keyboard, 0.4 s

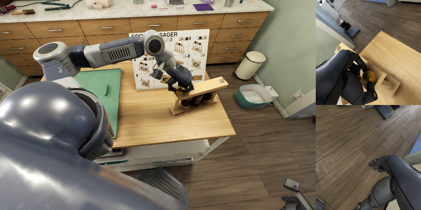R 409 556 -49, -19 98 -8, 91 21 35, 96, tips 15 -12 123, 21 106 124, 4 106 125, -13 107 122, -28 104 102. L 94 428 362, 0 100 0, -99 0 13, 12, tips 18 -28 106, 18 -65 108, 7 -45 63, -10 -41 57, -22 -41 51. Base. Head 33 56. Camera 1444, 0 83 56, 100 0 0

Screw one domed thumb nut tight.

L> d1 s2 e45 x12 ring 0 -2 -1
